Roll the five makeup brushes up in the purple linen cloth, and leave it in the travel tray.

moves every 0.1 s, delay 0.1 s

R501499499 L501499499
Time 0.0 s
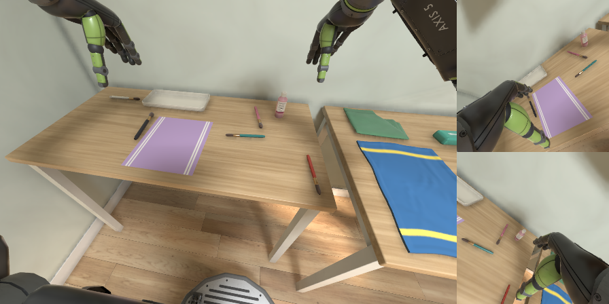C546 R555543361500600499515501599096t515488623i521606624m504606625r487607622l472604602e595536291 L442537342500600501486501401096t515512623i521394624m504394625r487393622l472396602e385531284

hold
Li501500500r500511501l500502501
Li502500500m501500500r500542494l502524507
Li502500500m502500500r502563467l506554496
Lr503549448l507560468
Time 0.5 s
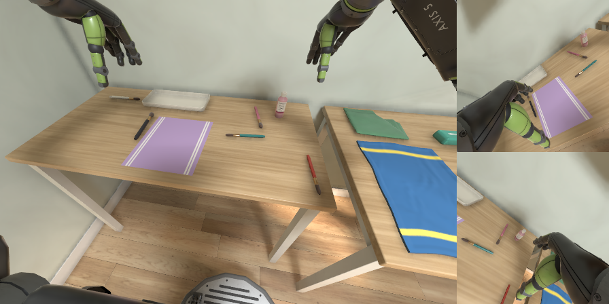C546 R555543361500600499515501599096t515488623i521606624m504606625r487607622l472604602e595536291 L442537342500600501486501401096t515512623i523395624m505394625r487425619l473413608e385531284

Lr502521458l505537455
Ll501510466
hold
Lr500500498l500498495
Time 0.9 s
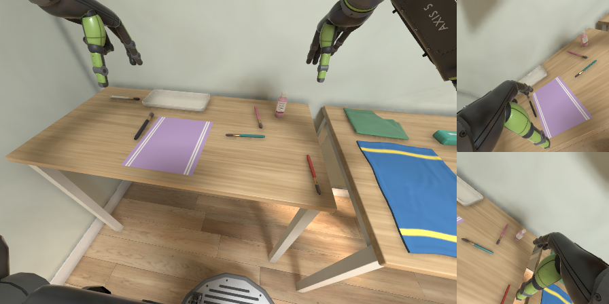C546 R555543361500600499515501599096t515488623i521606624m504606625r487607622l472604602e595536291 L442537342500600501486501401096t515512623i523394624m506394625r490460570l478462564e385531284

Lr500500498l500499497
Ri501500500r500489501l500498501 Lr500500498l501500498
Ri502500500m501500500r500458494l502476507 Lr500500498
Ri502500500m502500500r502437467l506446496
Rm502500500r503451448l507440468
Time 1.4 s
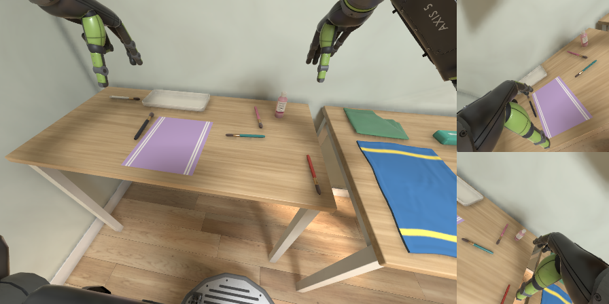C546 R555543361500600499515501599096t515488623i522605624m504606625r487588622l472597606e595536291 L442537342500600501486501401096t515512623i523394624m506394625r490461568l479461560e385531284

Rr502479458l505463455 Lr500499499
Rl501490466
hold
Rr500500498l500502495
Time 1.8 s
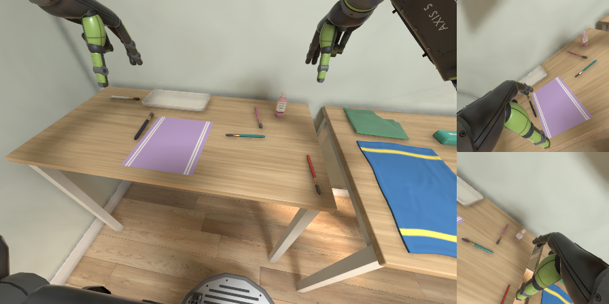C546 R555543361500600499515501599096t515488623i523606624m506606625r490539571l479538566e595536291 L442537342500600501486501401096t515512623i523394624m506394625r490460567l479461560e385531284

R501497498r500500498l500501497 L501497498
R501493498r500500498l501500498e500494500 L501492498e500494500
R500487499r500500498e500488500 L501486499e500487500
R500481499e500482500 L501481499e500482500
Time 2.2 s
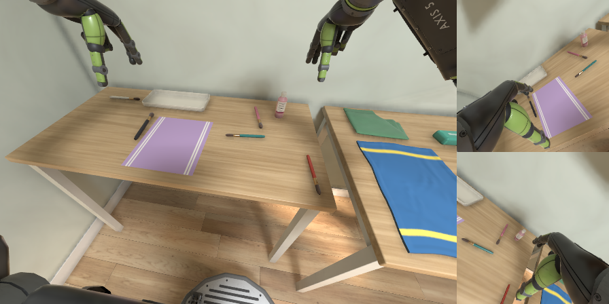C546 R555542361500600499515501599096t515488623i523606624m506606625r490539568l478539560e595536291 L442536342500600501486501401096t515512623i523394624m506394625r490460567l479461560e385530284

R501476499e499479500 L501476499e501479501
R501473499r500501499e498477500 L501473498e502477501
R501476498e499479500 L501476498e501479501
R501479498e500480500 L500479499e500481501
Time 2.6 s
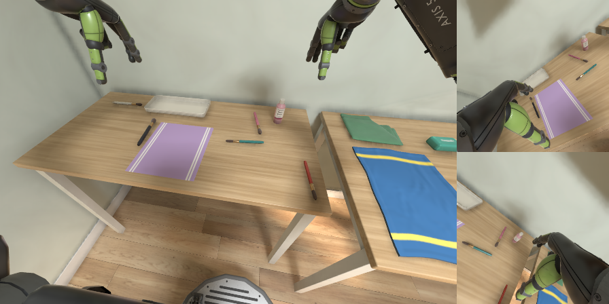C546 R555541361500600499515501599096t515488623i523606624m506606625r490539567l479539560e594535291 L442535342500600501486501401096t515512623i523394624m506394625r490460567l479461560e385530284

R501480499e500480500 L500479499e500480500
R501479499e500480500 L501479499e500480500
R501478498e500480500 L501478498e500480501
R501478498e500480500 L501478498e500479501
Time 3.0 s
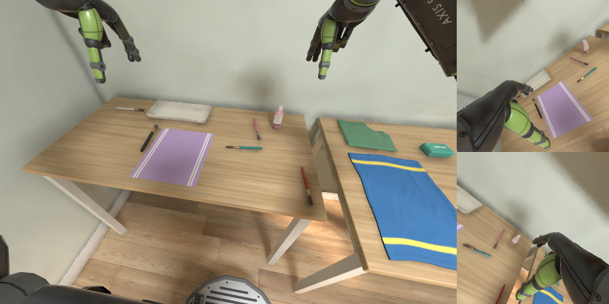C546 R555541361500600499515501599096t515488623i523606624m506606625r490540567l479539560e594535291 L442535342500600501486501401096t515512623i523394624m506394625r490460567l479461560e386530284

R501479499e500480500 L501479499e500479500
R501480499e500480500 L501479499e500480500
R501479499e500480500 L501478498e500480500
R501478498e500480500 L501478498e500479501
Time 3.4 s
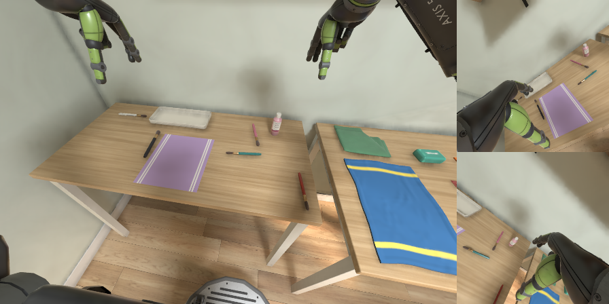C546 R555541361500600499515501599096t515488623i523606624m506606625r490540567l479539560e595534291 L442535342500600501486501401096t515512623i523394624m506394625r490460567l479461560e385529284

R500477498e499479501 L501478498e500479501
R501478498e500479500 L501478499e500479500
R501482499e500482500 L501481499e500480500
R501487499e502486500 L501486498e499484500
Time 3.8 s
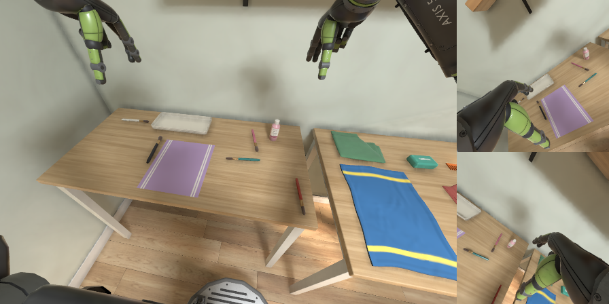C546 R555541361500600499515501599096t515488623i523606624m506606625r490540567l479539560e595534291 L442535342500600501486501401096t515512623i523394624m506394625r490460567l479461560e385529284

R501493498 L501492498e499491500
R501497498
hold
hold
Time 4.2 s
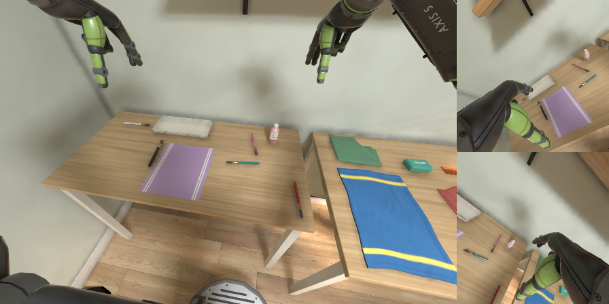C546 R555543361500600499515501599096t515488623i523606624m506606625r490540567l479539560e595536290 L442537342500600501486501401096t515512623i523394624m506394625r490460567l479461560e385531283

hold
hold
B502503500
B507512500
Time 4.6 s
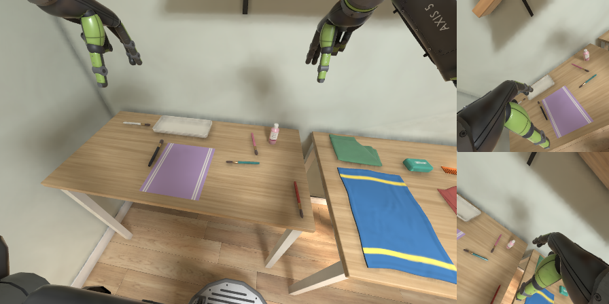C546 R554543361500600499515501599096t515488623i523606624m506606625r490540567l479539560e595536291 L442537342500600501486501401096t515512623i523394624m506394625r490460567l479461560e385531283

B514523499
B521533499
B527542499
B531548499
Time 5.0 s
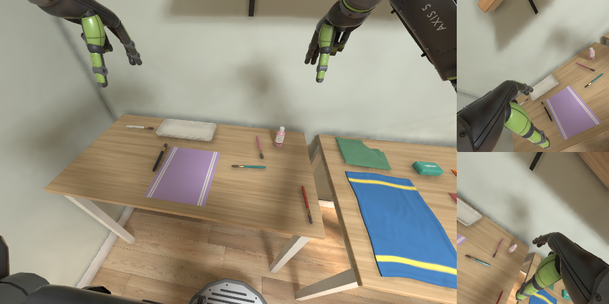C546 R554543361500600499515501599096t515488623i523606624m506606625r490540567l479539560e593536292 L441537343500600501486501401096t515512623i523394624m506394625r490460567l479461560e383531285

B533551498
B533552498
B531550498
B528544499
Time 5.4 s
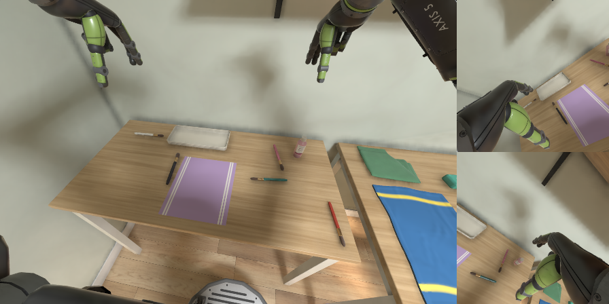C546 R555543360501600499515501599096t515488623i523606624m506606625r490540567l479539560e596536290 L442537342500600500486500401096t515512623i523394624m506394625r490460567l479461560e385530283

B523537499
B517528499
B511517499
B505506500
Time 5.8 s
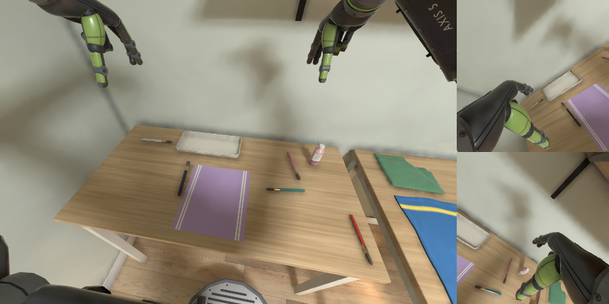C546 R555543360501600499515501599096t515488623i523606624m506606625r490540567l479539560e598536288 L443537341500600500486500401096t515512623i523394624m506394625r490460567l479461560e387530281

B501501500
B500501500
B501502500
B502503500
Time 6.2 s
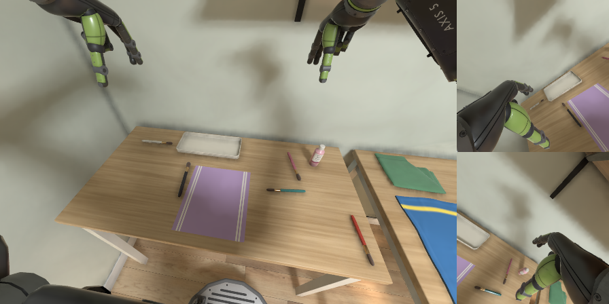C546 R555543360500600499515501599096t515488623i523606624m506606625r490540567l479539560e595536291 L442536342499600501486501401096t515512623i523394624m506394625r490460567l479461560e384530284

B502504500
B503505500
B504506500
B504506500
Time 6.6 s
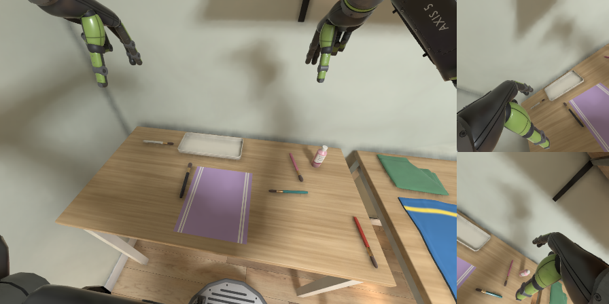C546 R554543361500600499515501599096t515488623i523606624m506606625r490540567l479539560e596536290 L442537342500600500486500401096t515512623i523394624m506394625r490460567l479461560e385531283

B504506500
B504507500
B505508499
B505508499
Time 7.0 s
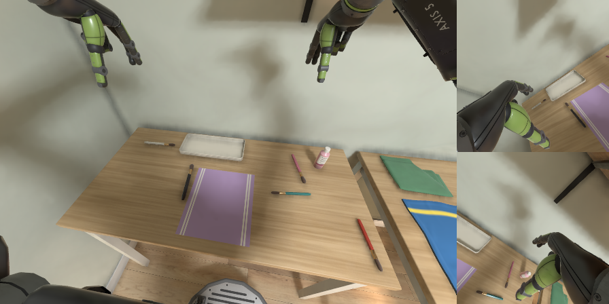C546 R554543361500600499515501599096t515488623i523606624m506606625r490540567l479539560e595536290 L442537342500600501486501401096t515512623i523394624m506394625r490460567l479461560e385531283

B505508500
B506509500
B506509500
B506509500
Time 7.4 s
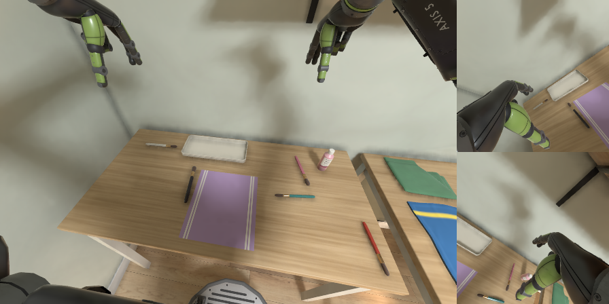C546 R554543361500600499515501599096t515488623i523606624m506606625r490540567l479539560e595536291 L442537342500600501486501401096t515512623i523394624m506394625r490460567l479461560e385531283

B505509500
B505509500
B505508500
B506508499
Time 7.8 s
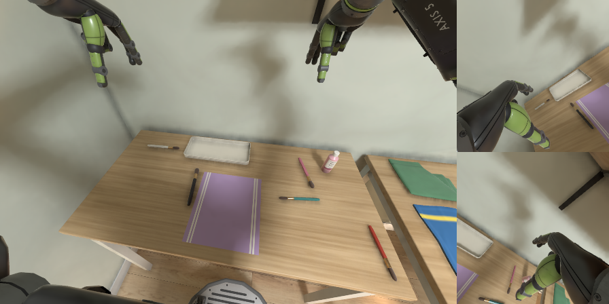C546 R554543361500600499515501599096t515488623i523606624m506606625r490540567l479539560e596536290 L442537342500600501486501401096t515512623i523394624m506394625r490460567l479461560e385531283

B505508499
B505508500
B505507500
B504507500
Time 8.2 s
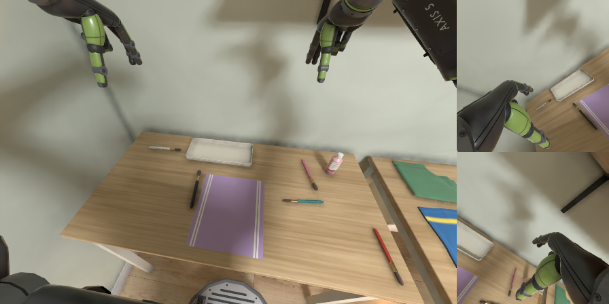C546 R555543361500600499515501599096t515488623i523606624m506606625r490540567l479539560e596536290 L442537342500600501486501401096t515512623i523394624m506394625r490460567l479461560e385531283

B503506500
B503505500
B503504500
B503504500
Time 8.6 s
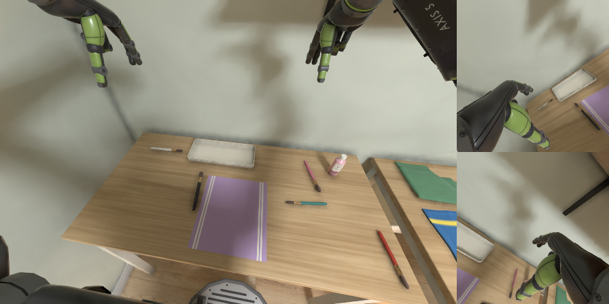C546 R555543360500600499515501599096t515488623i523606624m506606625r490540567l479539560e595536290 L442537342500600501486501401096t515512623i523394624m506394625r490460567l479461560e385531283

hold
B501502500
hold
hold
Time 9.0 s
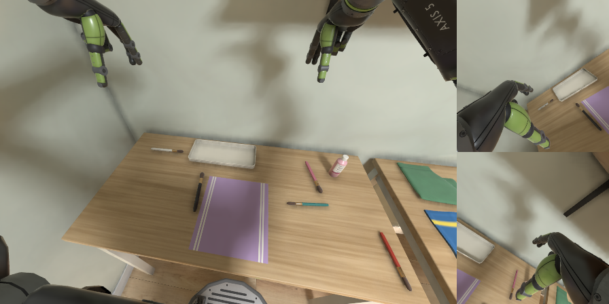C546 R555543360500600499515501599096t515488623i523606624m506606625r490540567l479539560e595536290 L442537342500600501486501401096t515512623i523394624m506394625r490460567l479461560e385531283

hold
B501501500
B502503500
B502504499
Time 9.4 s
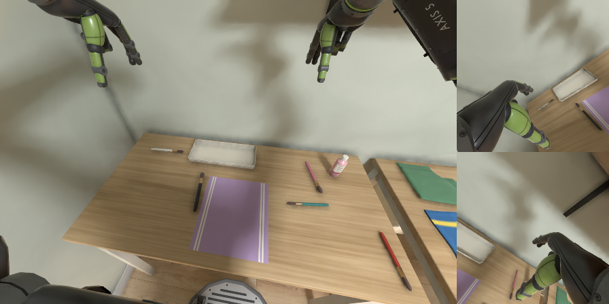C546 R555543361500600499515501599096t515488623i523606624m506606625r490540567l479539560e595536291 L442537342500600501486501401096t515512623i523394624m506394625r490460567l479461560e385531284

B502504499
B503504500
B503504500
B502504500
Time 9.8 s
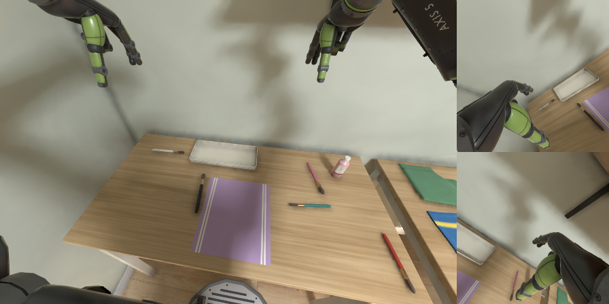C546 R554543361500600499515501599096t515488623i523606624m506606625r490540567l479539560e595536290 L442537342500600501486501401096t515512623i523394624m506394625r490460567l479461560e385531283

B502503500
B502503500
B502503500
B502503500
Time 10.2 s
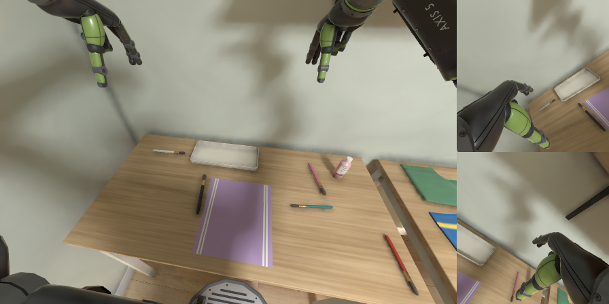C546 R554543361500600499515501599096t515488623i523606624m506606625r490540567l479539560e595536290 L442537342500600501486501401096t515512623i523394624m506394625r490460567l479461560e385531283

hold
hold
hold
B498496500
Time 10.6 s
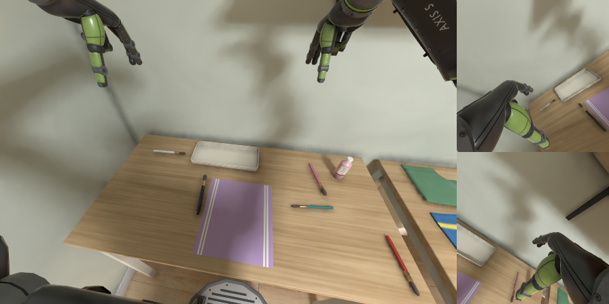C546 R555543361500600499515501599096t515488623i523606624m506606625r490540567l479539560e595536291 L442537342500600501486501401096t515512623i523394624m506394625r490460567l479461560e385531284

B495491500
B495492500
hold
hold
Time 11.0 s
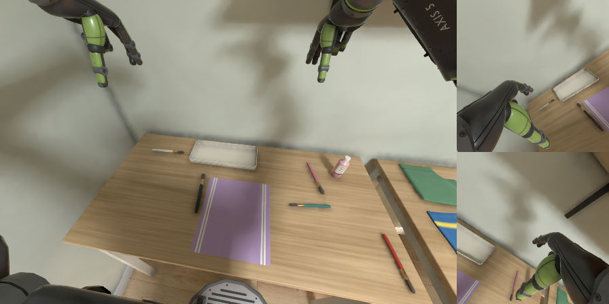C546 R555543361500600499515501599096t515488623i523606624m506606625r490540567l479539560e595536291 L442537342500600501486501401096t515512623i523394624m506394625r490460567l479461560e384531284

hold
R497500501
hold
hold
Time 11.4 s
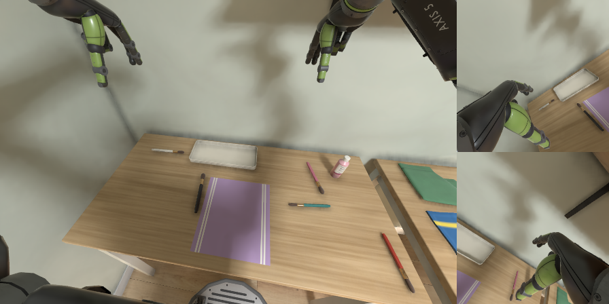C546 R555543361500600499515501599096t515488623i523606624m506606625r490540567l479539560e596536290 L442537342500600500486500401096t515512623i523394624m506394625r490460567l479461560e385531283

hold
hold
hold
hold
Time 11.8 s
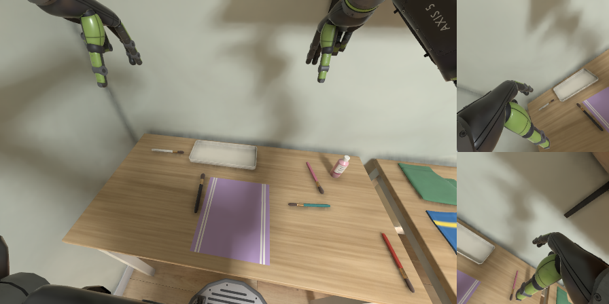C546 R555543361500600499515501599096t515488623i523606624m506606625r490540567l479539560e595536291 L442537342500600501486501401096t515512623i523394624m506394625r490460567l479461560e385531284

hold
hold
hold
hold
R508509492500502500500t500508501i500489501m500492500 L505512497500505500500t500492501i500511501m500508500
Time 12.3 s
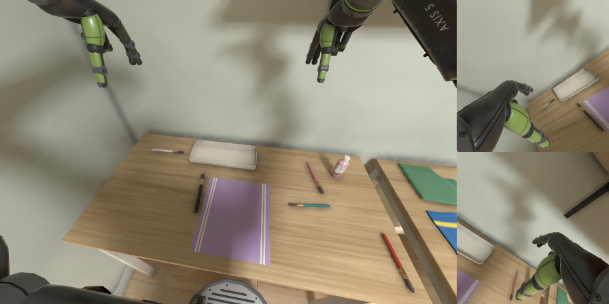C546 R555543361500600499515501599096t515488623i523606624m506606625r490540567l479539560e595536290 L442537342500600501486501401096t515512623i523394624m506394625r490460567l479461560e385531283

R514521485500504500500t500512501i500485501m500488500 L510526496500511500500t500488501i500515501m500512500
R520531481500506500500t500514501i500487500m500488500 L513536496500514500500t500486501i501513500m500512500
R523535478500507501500t500512500i501489500m500488500 L515541495500517500500t500488500i501511500m500512500
R525537476500507501500t500513500i501488500m500488500 L515544495500518500500t500487500i500512500m500512500
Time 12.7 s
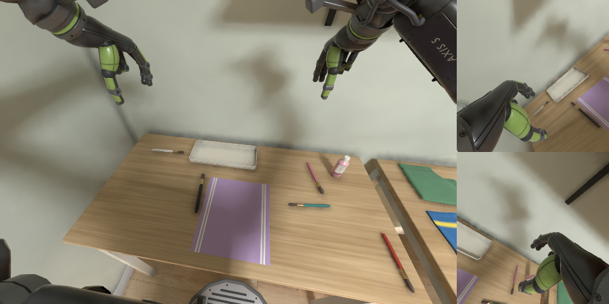C546 R561553354501600499522500598075t515502624i523590625m506593625r490540567l479539560e603542287 L446549341500600500469500405075t515499624i524410625m506407625r490460567l479461560e382536282

R525538475500508500500t500513500i500488500m500488500 L515544495500518499500t500487500i500512500m500512500
R524539475500508500500t500512500i500488500m500488500 L515545494500518499500t500488500i500512500m500512500e494514494
R524539476500507500500t500510500i500493500m500488500 L515545495500518500500t500490500i500507500m500512500
R523537477500507500500t500508500i500495500m500495500 L515545495501518500500t500492500i500505500m500505500
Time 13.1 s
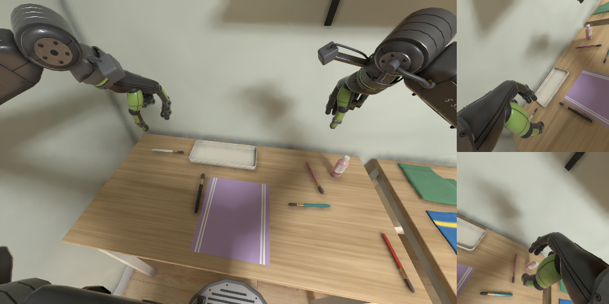C546 R571571344500600500533500594044t515517624i524574625m506578625r490540567l479539560e615553276 L452570340500600500444500417044t515483624i524426625m506423625r490460567l479461560e379544280

R521535479500507500500t500502500i500497500m500495500 L515545495500518499500t500498500i500503500m500505500
R518529482500506500500t500503500m500496500 L514545495500518499500t500497500
R514521486499504500500t501508498i499495499m500495498r500500499l500501499 L514545496500517499500t501492498i499505499m500505498r500500499l500499499
R507511492499502500500t500502500i500499500m500499500l500501500 L514545496500517500500t500498500i500501500m500501500l500499500
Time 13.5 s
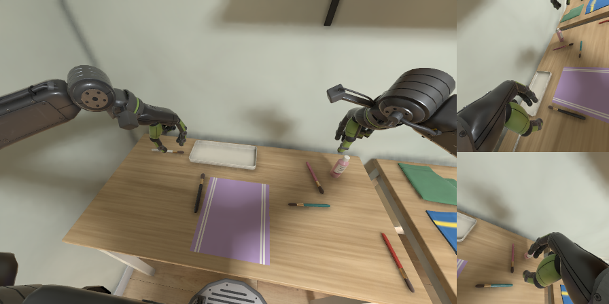C546 R581586336500600500543500590030t515524624i524569625m506570625r490540566l479539560e624560263 L460593338500600500421500438031t515476624i524431625m506430625r490460566l479461560e378552281

R502503497 L514545495500518500500t500492498i500505499m500505499r500500498l500500499
L515545495500518499500t499503501i500498501m500499501r500500501l500500501e507511512
L514545496501518499500r500500501
L514545495501518500500
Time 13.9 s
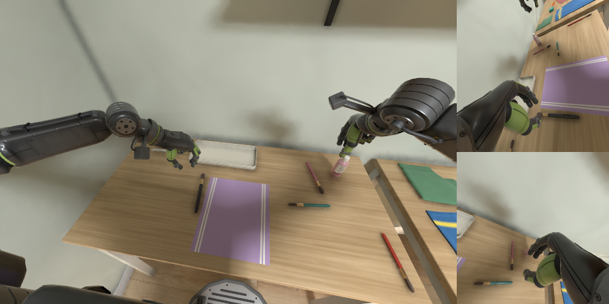C546 R581587335500600500543500590031t515524624i524569625m506570625r490540566l479540560e625561262 L466613337500600500407500462029t515475624i523431626m506431625r490460566l479461560e382558287

L515545494500518500500i500499500
L515544495500518499500
L515544496500518499500
L514542496501517500500e520519517
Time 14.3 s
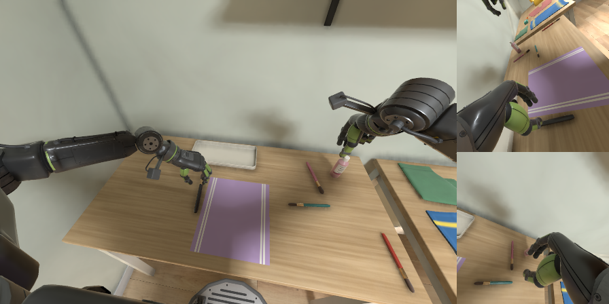C546 R581587335500600500543500590031t515524624i524569625m506570625r490540566l479540560e625561262 L472631335500600499401500486032t514476625i523430626m506430625r490460566l479461560e387564292

L512536495501514500500
L507521497500508500500
L502506498500503500500
hold
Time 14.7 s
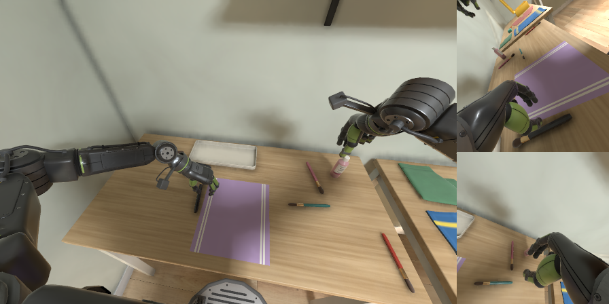C546 R581587335500600500543500590031t515524624i524569625m506570625r490540566l479540560e625561262 L476644334500600499400500503032t514476625i523430626m506430625r490460566l479461560e394572298

hold
hold
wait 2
L499498499
hold
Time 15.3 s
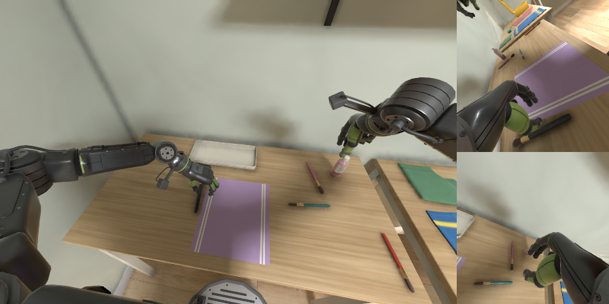C546 R581587335500600500543500590031t515524624i524569625m506570625r490540566l479540560e625561262 L476644334500600500400500503032t514476625i523430626m506430625r490460566l479461560e394572298

R499498498 L500498499
hold
hold
hold
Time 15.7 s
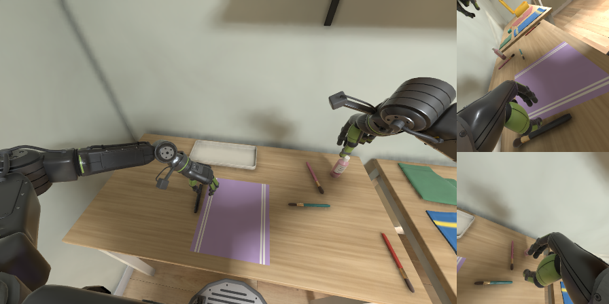C546 R581587335500600500543500590031t515524624i524569625m506570625r490540566l479540560e625561262 L476644334500600500400500503032t514476625i523430626m506430625r490460566l479461560e394572298

R498500499500501501500
R495501500501501504500
R492503500501501506500
R489503500501502508500e500500500
R485504501500503511500e500498501
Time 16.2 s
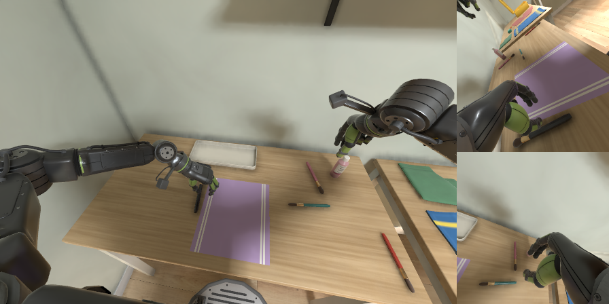C546 R578589335493600501545502589031t515524624i524569625m506570625r490540566l479540560e625561262 L476644334500600500400500503032t514476625i523430626m506430625r490460566l479461560e394572298

R482505501500504514500e500498500
R479505501500505516500e500501500
R476505500500506519500e500500499
R473506500498507522500e500502500
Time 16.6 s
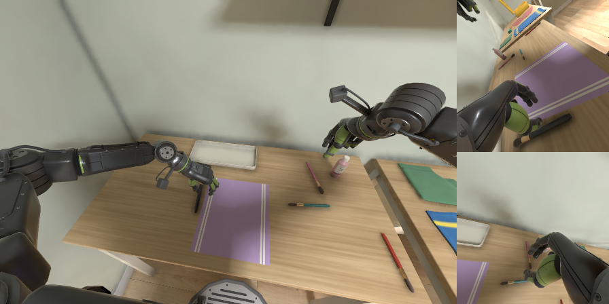C546 R571591336475597502549511587031t515524624i524569625m506570625r490540566l479540560e625561262 L476644334500600500400500503032t514476625i523430626m506430625r490460566l479461560e394572298

R472503500497509524500e501499499
R470502499495511526500e501499499
R469499499494513529500e500499500
R469499499491515531500e501500499
